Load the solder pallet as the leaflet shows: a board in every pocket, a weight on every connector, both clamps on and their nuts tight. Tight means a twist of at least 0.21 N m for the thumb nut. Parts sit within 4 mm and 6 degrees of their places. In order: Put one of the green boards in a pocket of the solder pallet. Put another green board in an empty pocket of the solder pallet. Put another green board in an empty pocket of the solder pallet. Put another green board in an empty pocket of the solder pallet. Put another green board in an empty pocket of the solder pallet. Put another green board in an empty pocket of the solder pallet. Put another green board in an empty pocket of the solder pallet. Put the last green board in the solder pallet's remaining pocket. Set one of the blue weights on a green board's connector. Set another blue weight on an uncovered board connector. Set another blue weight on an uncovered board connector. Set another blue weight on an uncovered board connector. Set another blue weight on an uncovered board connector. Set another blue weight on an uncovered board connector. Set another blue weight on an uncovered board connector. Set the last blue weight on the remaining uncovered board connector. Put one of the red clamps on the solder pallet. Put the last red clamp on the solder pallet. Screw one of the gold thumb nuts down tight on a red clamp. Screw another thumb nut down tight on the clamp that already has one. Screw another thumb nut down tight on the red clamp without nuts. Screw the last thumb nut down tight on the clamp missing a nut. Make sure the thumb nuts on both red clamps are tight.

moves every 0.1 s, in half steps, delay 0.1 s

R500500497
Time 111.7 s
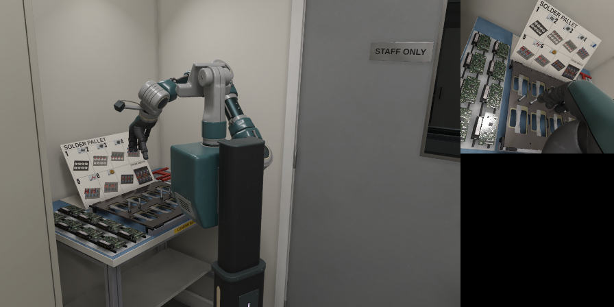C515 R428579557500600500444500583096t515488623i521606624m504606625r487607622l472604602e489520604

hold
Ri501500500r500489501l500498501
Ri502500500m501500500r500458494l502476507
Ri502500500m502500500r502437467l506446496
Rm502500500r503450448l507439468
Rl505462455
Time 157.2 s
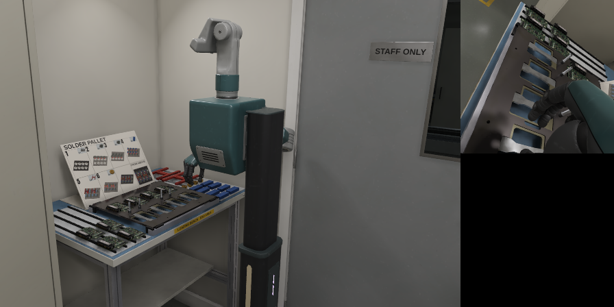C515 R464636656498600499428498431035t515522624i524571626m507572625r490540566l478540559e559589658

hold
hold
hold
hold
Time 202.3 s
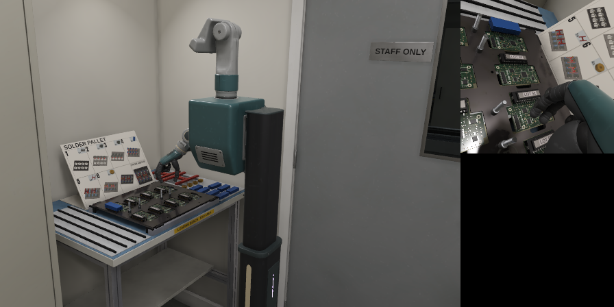C515 R434638666498600498401498485046t514516625i524577625m506578625r490540566l478539559e531615648

R578502572502540499500
R580502571502538499500e558490486
R581502573502538499500e552492483
R581502573500540497500
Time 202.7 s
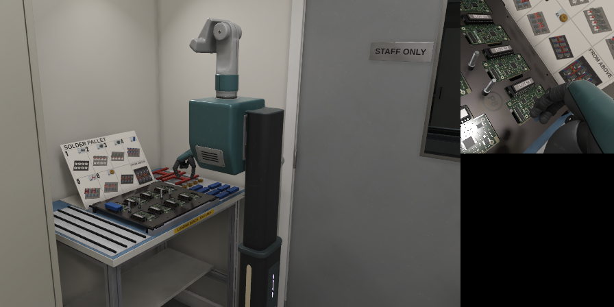C515 R452639683497600498401497515046t514516625i524577625m506578625r490540566l478539559e546612646

R581502573500540497500
R580502571502540499500
R578508569502538499500
R578520569502538499500
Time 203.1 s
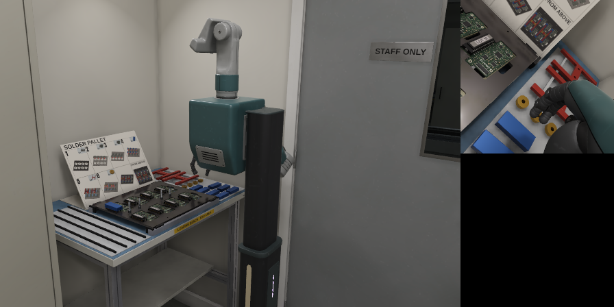C515 R469640699497600499410498544046t514516625i524577625m506578625r490540566l478539559e555610642

R567534560500532500500
R550552543500522500500
R530556525502512499500
R514546510
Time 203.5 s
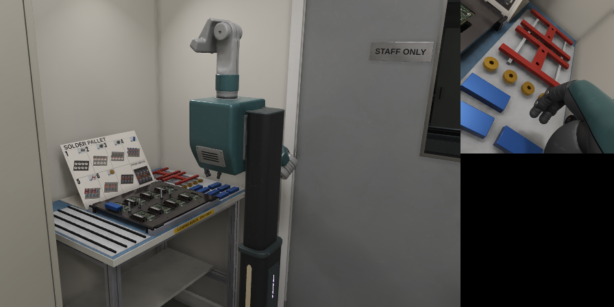C515 R482649711497600498421499561046t514516625i524577625m506578625r490540566l478539559e559611639

R503528500502502499500
hold
hold
hold
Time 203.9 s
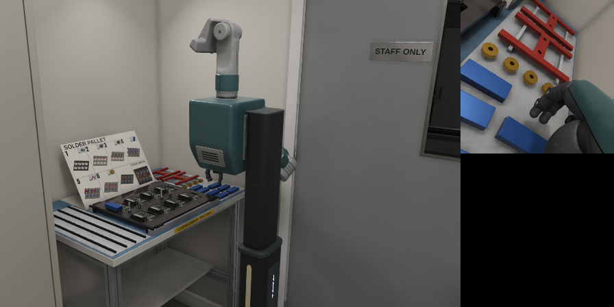C515 R483654712498600499422499562046t514516625i524577625m506578625r490540566l478539559e558613637

R500514497t501506500i500495500m500495500
R500528497
R499526496i500495500m500495500
R500514497t500505500i500495500m500495500
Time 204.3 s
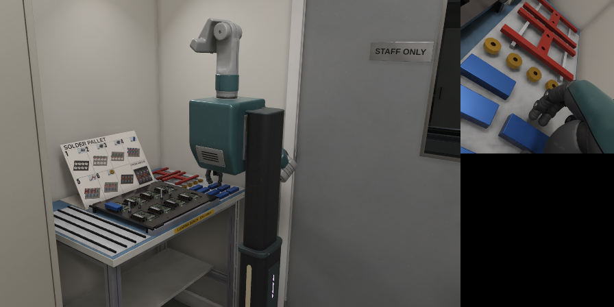C515 R483658712498600499422499562037t515521625i524573625m506573625r490540566l478539559e557614636

R500506497t500504500i500495500m500495500
Rt500505500i500495500m500495500
Rt500505500i500495500m500495500
Rt500502500i500497500m500495500
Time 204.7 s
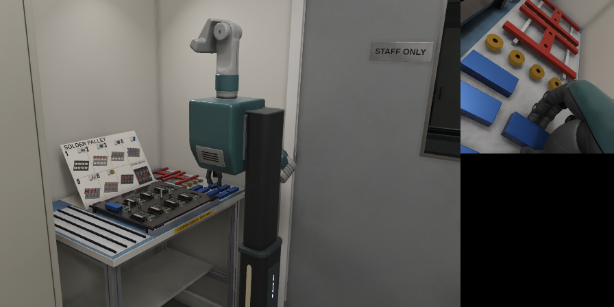C515 R483660712498600499422499562027t515525625i524567626m506567626r490540566l478539559e557614636

Rt500504499m500498499
Rt501512497i499495498m500496498r500500498l501500498
Rt501518495i499492498m500494497r500500497
Rt501518495m500493497r500500497l501500497
R500490497t501518495i499491498m500491497r500500497
R499478496r500500497l500500498
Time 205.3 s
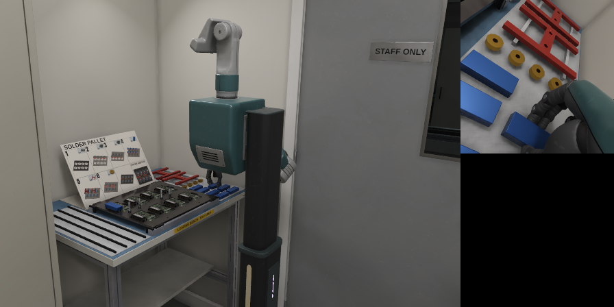C515 R483660712498600499422499562025t515527624i524566626m506566625r490540564l479539557e557614636

R494462492500496500500i498490497r500500497l500500498
R485450486500490500500t502518495r500500497l500500498e500490514
R466448470500472500500
R445454450500454500500r500501497l500501498
